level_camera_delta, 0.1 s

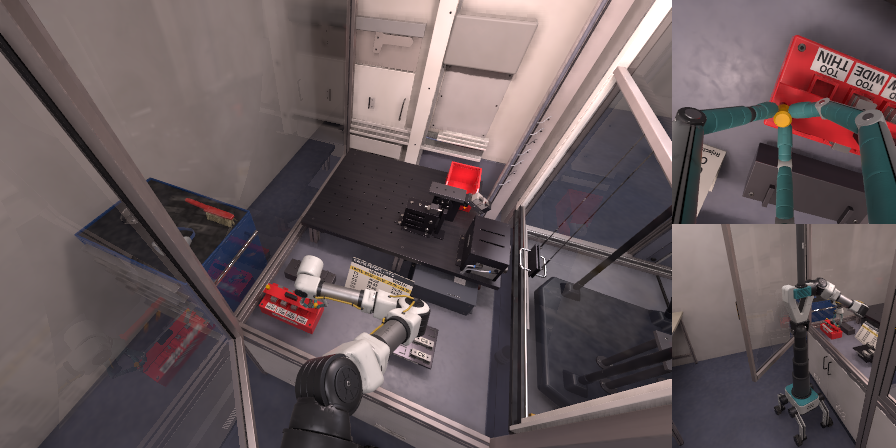R -91 1147 532, 0 100 0, -84 0 54, 12, tips 0 -13 199, 10 6 198, -10 7 199. Base. Head -80 49. Camera 1293, 0 76 65, 100 0 0

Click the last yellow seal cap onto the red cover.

R500504500500500500488t500509497i489493496m513491495 E501500
